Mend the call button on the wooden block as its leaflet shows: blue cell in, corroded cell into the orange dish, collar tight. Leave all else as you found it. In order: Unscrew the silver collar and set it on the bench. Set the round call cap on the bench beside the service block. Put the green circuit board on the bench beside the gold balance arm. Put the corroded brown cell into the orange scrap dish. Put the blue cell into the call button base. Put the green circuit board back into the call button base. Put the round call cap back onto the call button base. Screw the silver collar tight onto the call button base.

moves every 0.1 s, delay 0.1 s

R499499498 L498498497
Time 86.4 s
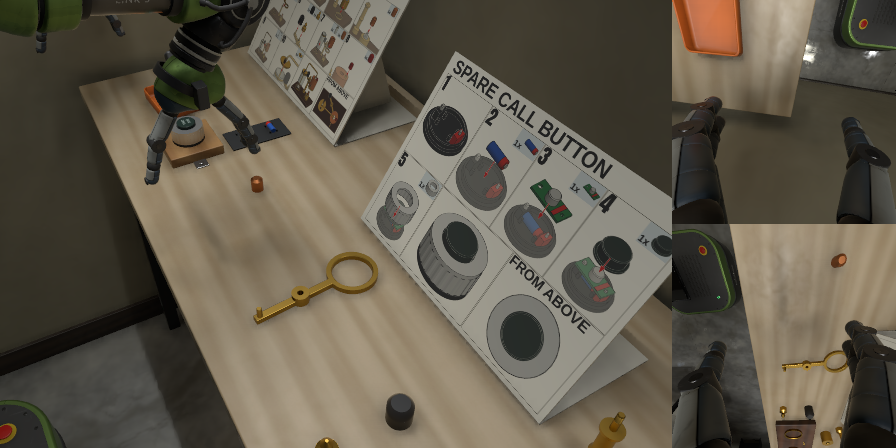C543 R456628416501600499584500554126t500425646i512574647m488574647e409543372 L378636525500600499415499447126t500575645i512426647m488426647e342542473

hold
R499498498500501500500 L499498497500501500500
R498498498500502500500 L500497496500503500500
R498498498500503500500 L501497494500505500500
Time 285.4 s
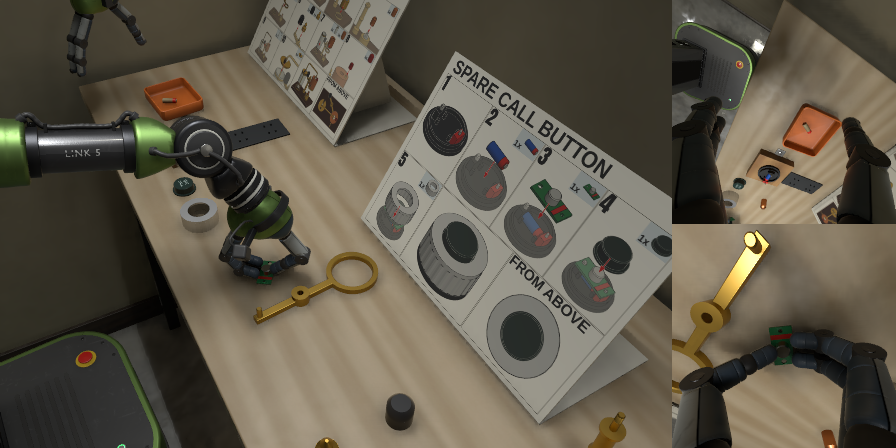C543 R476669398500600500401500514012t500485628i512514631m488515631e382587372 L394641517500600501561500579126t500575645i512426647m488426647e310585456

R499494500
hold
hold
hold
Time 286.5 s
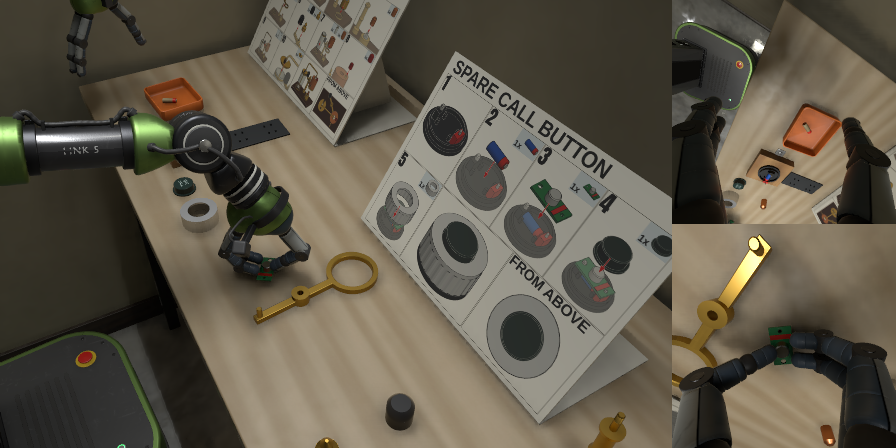C543 R477667398500600500401500514012t500485629i512514630m488514630e382587372 L393641517500600501561500579126t500575645i512426647m488426647e310585456

R498497503500499500500
R496494508500498500500
R492491518500496500500
R489488527501494500500
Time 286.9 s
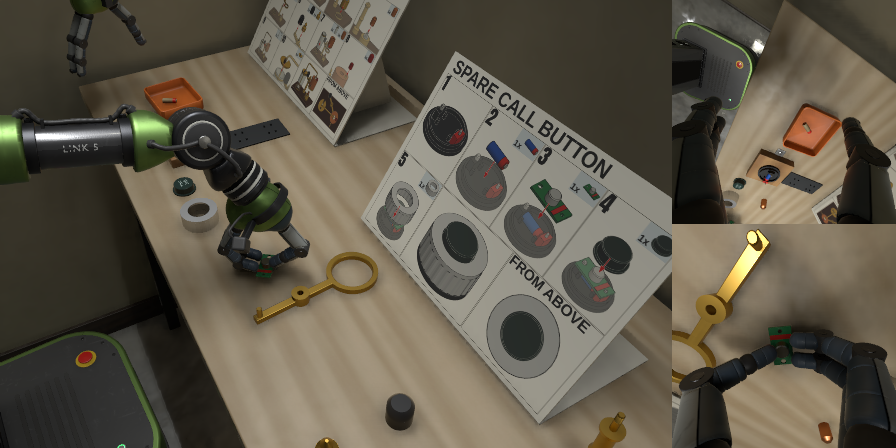C543 R476666400500600500401500513012t500485629i512514630m488514630e382587372 L394641517500600501561500579126t500575645i512426647m488426647e310585456

R485488536501491500500
R482489542501490500500
R479492546500489500500
R477494548500489500500
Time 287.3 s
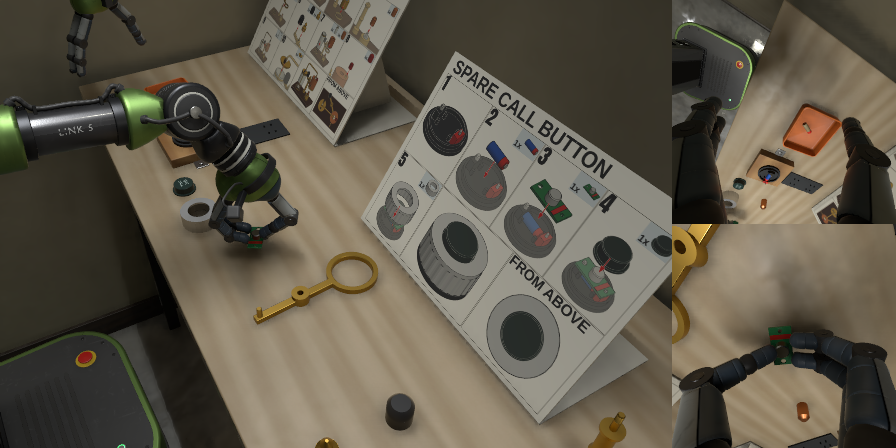C543 R471662413500600501400500503012t500485629i512514630m488514630e381587371 L393641517500600501561500579126t500575645i512426647m488426647e310585456

R477496549501488500500
R477496549501488500500
R477497548501488500500
R476497548501489501500
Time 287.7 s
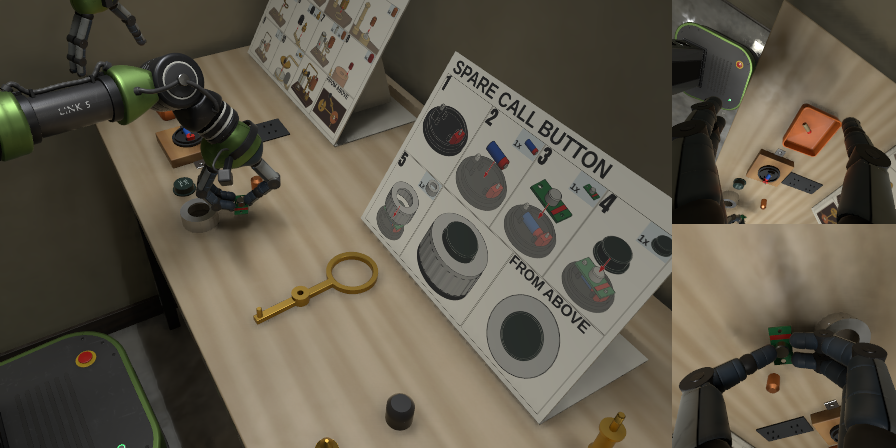C543 R463661430500600500401500488012t500485629i512514630m488514630e383587372 L394641517500600501561500579126t500575645i512426647m488426647e310585456

R475496547501489501500
R474494546501489501500
R472493545500488500500
R471491546500488500500
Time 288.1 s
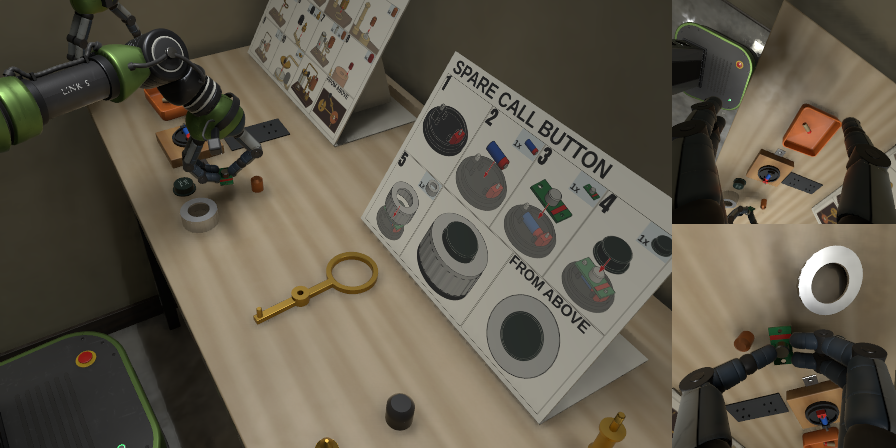C543 R455660446500600500403500475012t500485629i512514630m488514630e386587375 L393641517500600501561500579126t500575645i512426647m488426647e310585456

R470491546500489500500
R471493546501489501500
R471496545500490501500
R473499544500490502500
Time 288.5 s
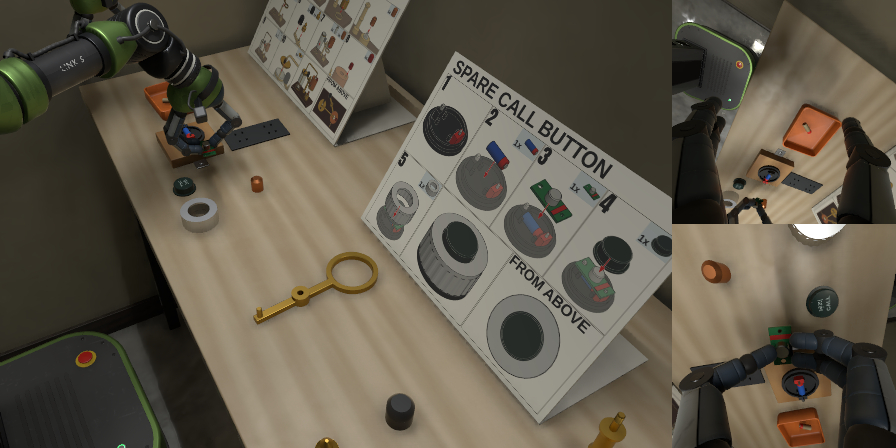C543 R445657463500600500408500462012t500485629i512514630m488514630e388586380 L393641517500600501561500579126t500575645i512426647m488426647e310585456

R475501540499491502500
R477501535500493502500
R482501526500495501500
R487500517500496500500
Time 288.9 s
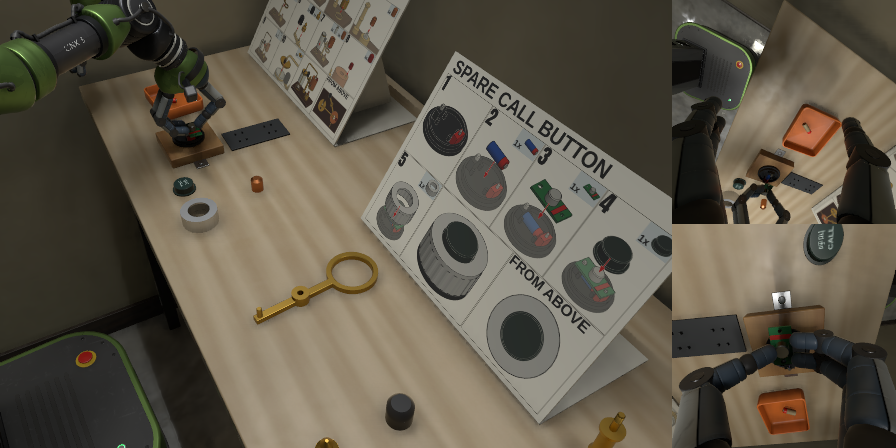C543 R436657477498600499412498453012t500485629i512514630m488514630e391585389 L393641517500600501561500579126t500575645i512426647m488426647e310585456

R492500509500498500500
hold
hold
hold
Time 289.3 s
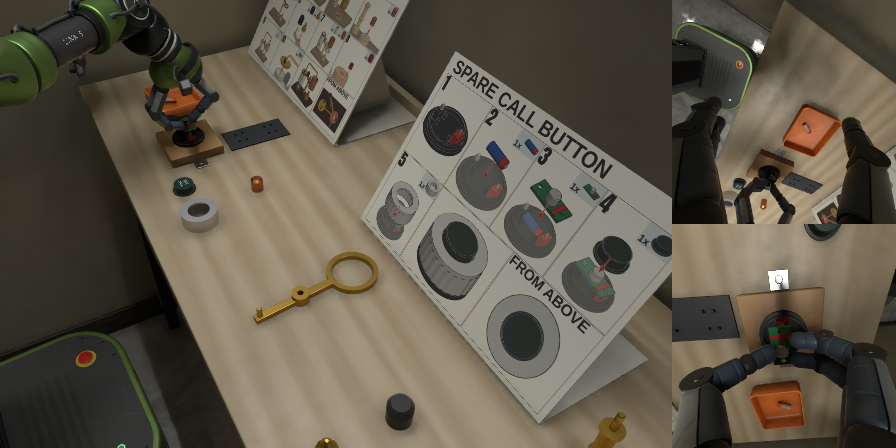C543 R434658480498600499413498451012t500485629i512514630m488514630e391584393 L393641517500600501561500579126t500575645i512426647m488426647e310585456

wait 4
Rt500503500
hold
hold
R499500498
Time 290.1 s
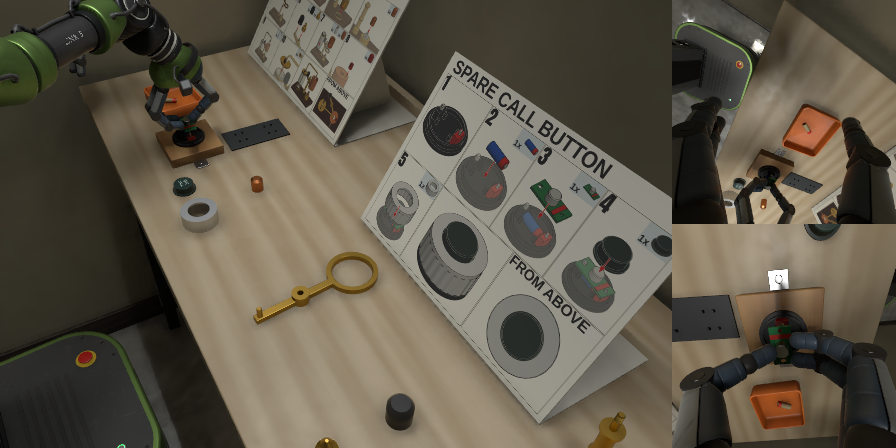C543 R434658480498600499413498451012t500485630i512514630m488514630e391584393 L393641517500600501561500579126t500575645i512426647m488426647e310585456

R499501497501500500500t500503498i500498501m500498500
Rt500502500i500500502m500499501
R499501498t500504501i500497502m500497502
R499500499i500496501m500496501
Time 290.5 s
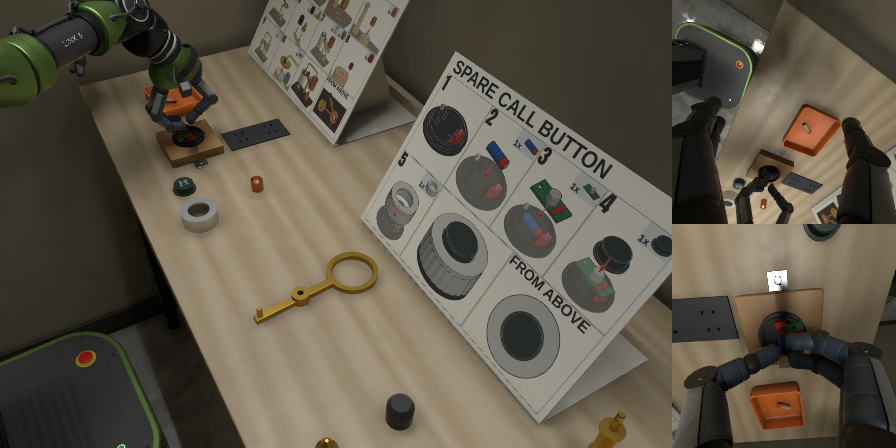C543 R434658480498600499413498451005t500489628i512511630m488511629e391585392 L393641517500600501561500579126t500575645i512426647m488426647e310585456

Rt500504501i500496501m500496501
Rt500494500i500506500m500505500
R500499499501500499500t500487500i500513500m500512500
R499498499501500498500
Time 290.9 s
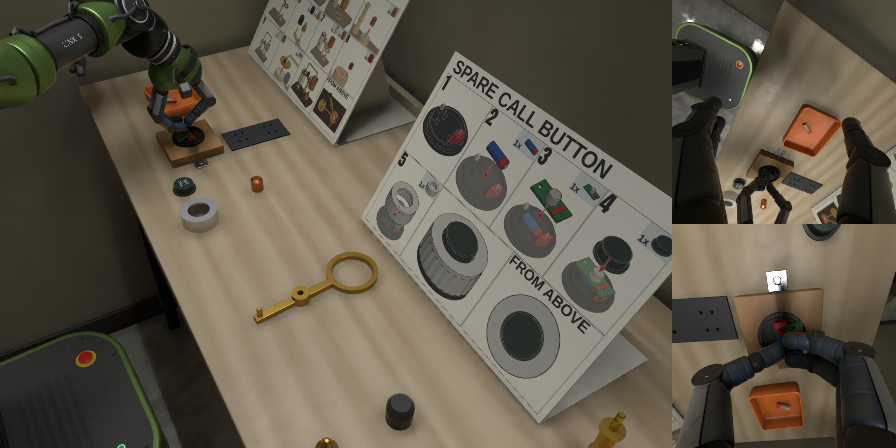C543 R434658480498600499413498451000t500491630i512508631m488508631e391585392 L393641517500600501561500579126t500575645i512426647m488426647e310585456

R498497499502500496500i500507500
R497497499503500494500
R496498499504499493500
R496499498504499493500
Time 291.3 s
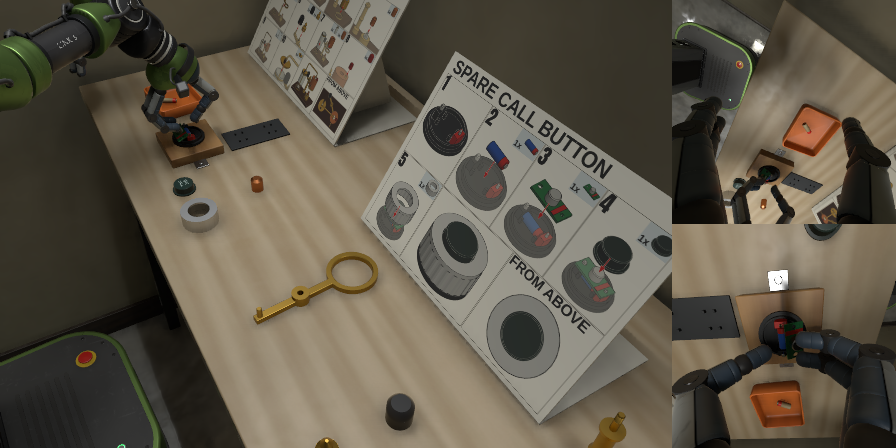C543 R433658480502600502413503451023t500479630i512520631m488519631e390585390 L393641517500600501561500579126t500575645i512426647m488426647e310585456

R496499498504500493500
R496499498504500493500
R496500498504500493500
R496500498504500493500
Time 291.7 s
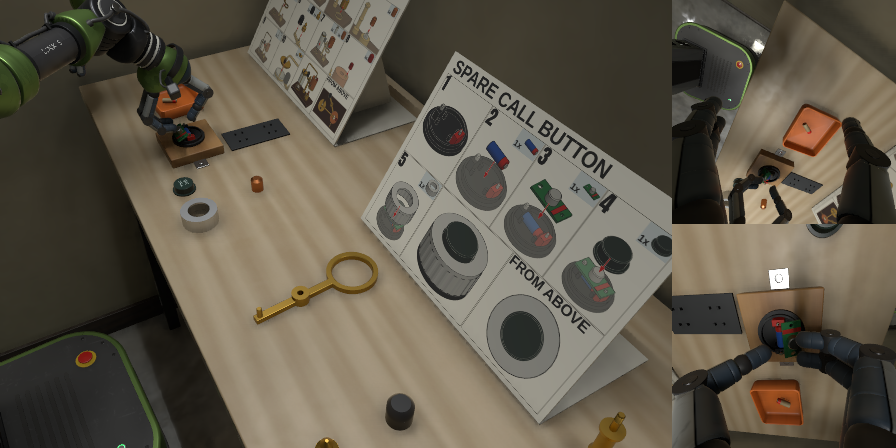C543 R432657479511599506414512451024t500479630i512520631m488520631e388586387 L393641517500600501561500579126t500575645i512426647m488426647e310585456

R495501498504500493500
R495501497504500493500
R495501498505500493500
R495500498505500493500
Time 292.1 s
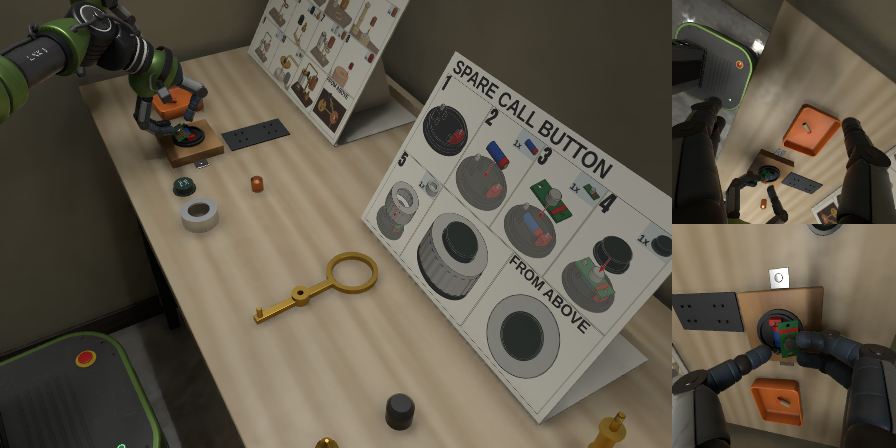C543 R431658479519598511415522452024t500479630i512520631m488520631e387586384 L393641517500600501561500579126t500575645i512426647m488426647e310585456

R496500498503500494500
R497500497502500496500
hold
R499500499
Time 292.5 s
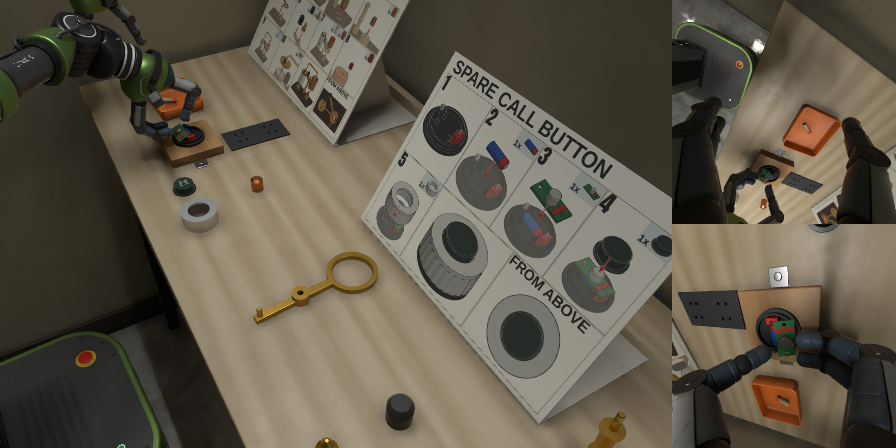C543 R430658479526595515417530453024t500479630i512520631m488520631e386586381 L393641517500600501561500579126t500575645i512426647m488426647e310585456

hold
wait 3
R500500499
R500501499t500501500i500499500m500499500
R500502499
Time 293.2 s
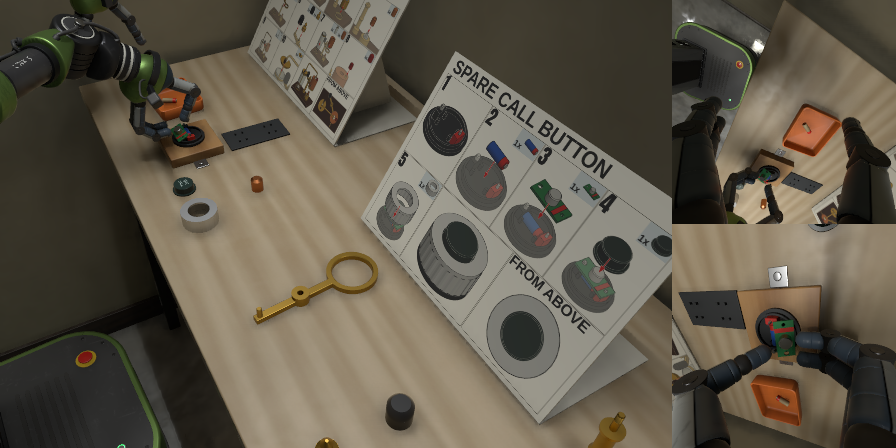C543 R430658479526595515417530453024t500479630i512520631m488520631e386586381 L393641517500600501561500579126t500575645i512426647m488426647e310585456

R500502499
R500502499t500503499i500498499m500498499
R501502499t500501500i500499500m500499500
R501503500t500502499i500498499m500498499
